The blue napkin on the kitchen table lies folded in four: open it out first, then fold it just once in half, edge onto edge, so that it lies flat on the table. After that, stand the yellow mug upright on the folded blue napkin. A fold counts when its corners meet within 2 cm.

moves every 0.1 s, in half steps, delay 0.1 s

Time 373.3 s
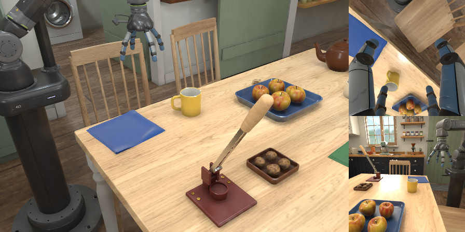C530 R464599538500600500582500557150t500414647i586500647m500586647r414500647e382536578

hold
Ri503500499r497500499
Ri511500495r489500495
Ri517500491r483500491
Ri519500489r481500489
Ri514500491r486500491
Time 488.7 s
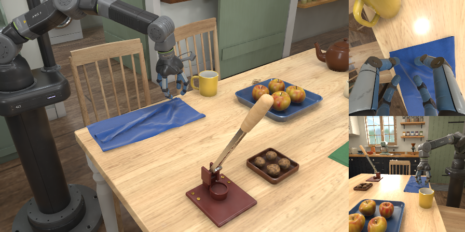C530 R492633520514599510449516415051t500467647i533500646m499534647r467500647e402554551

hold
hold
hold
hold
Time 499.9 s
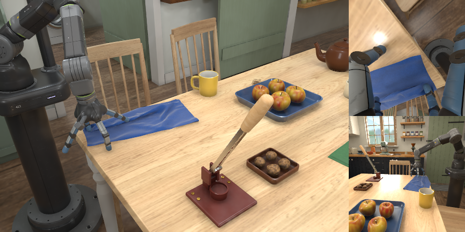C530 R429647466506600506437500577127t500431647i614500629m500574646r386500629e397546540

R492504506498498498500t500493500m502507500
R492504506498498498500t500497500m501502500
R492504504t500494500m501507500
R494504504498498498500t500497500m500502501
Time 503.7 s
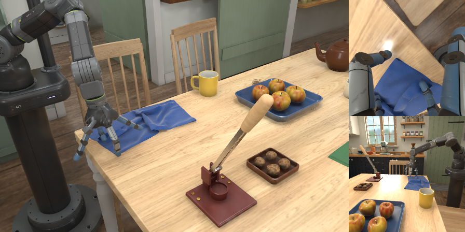C530 R442645452513599497444510582090t500447646i610500633m499553646r389500633e400553534

R496502508t500502500m501498501
R494504510496500498500t500515498i503500497m501483498r498500498
R492504508t500502500i503500497m500499501r497500497
R494504508496500496500t500503500m500499501
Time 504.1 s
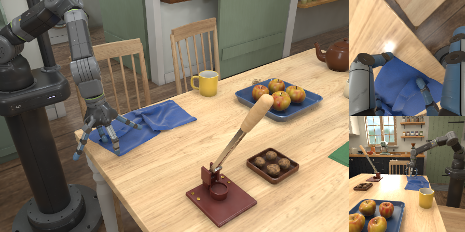C530 R442646453514599495444513582073t500453646i612500631m500542645r388500632e400551536

R494502508t500500501m500501501
R494502508496500496500t500513498i502500498m500487497r498500498
R494502510t500504501i504500496m500501502r496500496
R494502508496502498500t500504501m500501502
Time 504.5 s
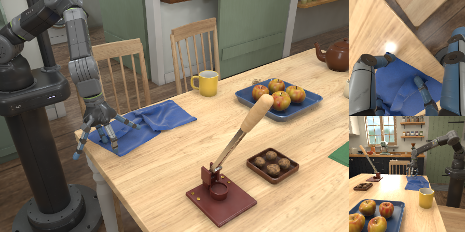C530 R441646454516599493444515581061t500458646i611500633m500535645r389500633e399550537

R494500508496502498500t500502500i504500496m500498501r496500496
R494502510496500498500t500514496i502500499m500483495r498500498
R492502510496500496500t500502500i504500496m500501502r495500496
R494502506494500496500t500500501m500503502
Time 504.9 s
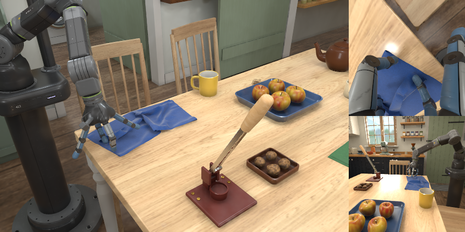C530 R440646456517598491445517582046t500466645i610500633m500528644r390500633e399548539

R496500506t500498502m500509503r496500496
Rt500501501i502500498m500507502r496500497
Rm501508502
Rm501508502
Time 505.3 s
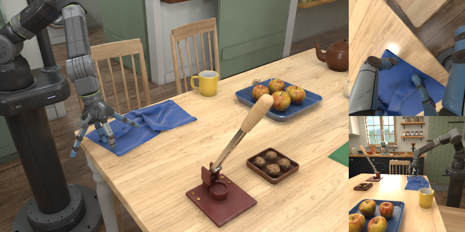C530 R439646456518598489445520581044t500467646i614500629m500528645r388500632e398547541

Rm501508503
Rm500508503
Rm500509503
hold
R502506500502492502500t500497500m501512503
R508506498506482504500t500499500m501511503
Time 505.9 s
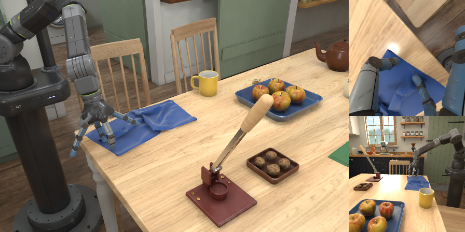C530 R440645456519598488445520581046t500468647i614500629m500530646r385500629e398547542

R512508498510470508500t500496500m501516502
R514510498512462512500t500497500m500516502
R514512500516466516500m500516502
R510516502518474518500
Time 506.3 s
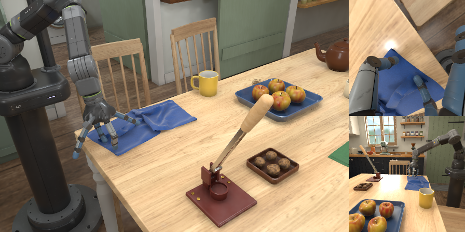C530 R441645456517598494436515575055t500464647i614500629m500535646r385500629e398548538

R506516500516484516500
R504514502512492512500
R498512500508498508500
R494510496504504504500m501508503
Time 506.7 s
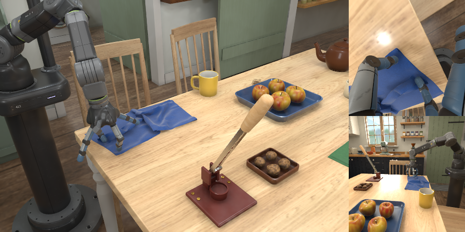C530 R442646456508600504427504568060t500463647i614500629m500540646r385500629e400553532

R486510490502510502500t500503499m500502501
R478510484502518500500t500510497i498500502m500487497r504500504
R472510478502524500500t500517494i495500504m501477492r506500505
R468508474500528500500t500515494i494500505m503477492r506500505
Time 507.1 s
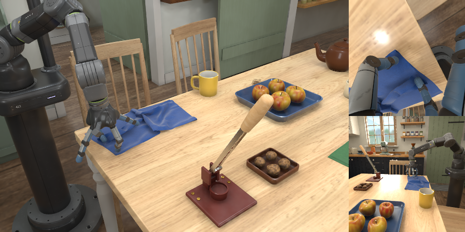C530 R441647456507600506429501570056t500466646i614500629m497538646r385500629e400554530

R470504474500528502500t500508498i494500505m502488497r506500505
R472502478500524502500t500501502i494500505m501499502r506500505
R480500484502518502500t500497504i493500505m500506505r506500505
Ri493500504r506500505
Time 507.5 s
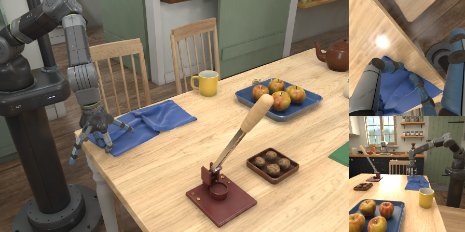C530 R437648452507600505439500580023t500480642i607500635m500519640r392500635e400554528

Rt500483504i509500493m500515504r494500495
R496502498500502500500t500479504i511500492m500514503
Rt500477503i511500492m500513502
Rt500481502i504500496m500509502r494500495
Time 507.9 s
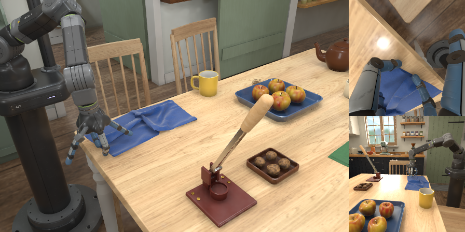C530 R435647451507600506443499582043t500471645i610500633m500530645r394500636e400554528

Rt500486501m500507501
Rt500491501i501500499m500506501
R502498500504500504500t500506499i501500499m500493498r496500496
R504482500512498508500t500516497i499500501m500484495r499500499
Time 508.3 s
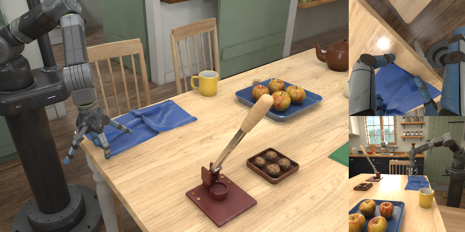C530 R435647451507600505443500582065t500455646i611500632m500536646r391500634e400554528

R510470508520496514500i495500504m500484496r503500502
R520462520524492518500t500508499i493500505m500492499r505500504
R524474530522490516500t500496502i504500496m500513504r492500493
R524494534514488512500t500494503i507500494
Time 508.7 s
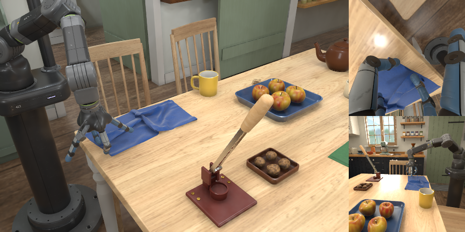C530 R436644452502599512442491581037t500469644i607500636m500522642r395500637e400556524

R516512530508488506500r490500492
R510520520r496500496
R504520512r498500498
R502516504i501500499
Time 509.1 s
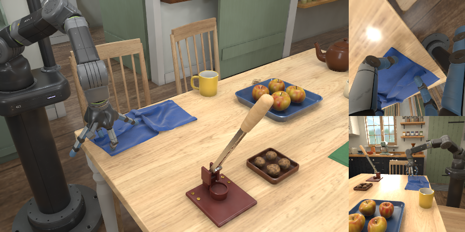C530 R439644456496598518438483577057t500463647i614500630m500536646r386500630e400558523

R500512498
R498506494500502500500
R494506488t500499500
R488504482500504500500
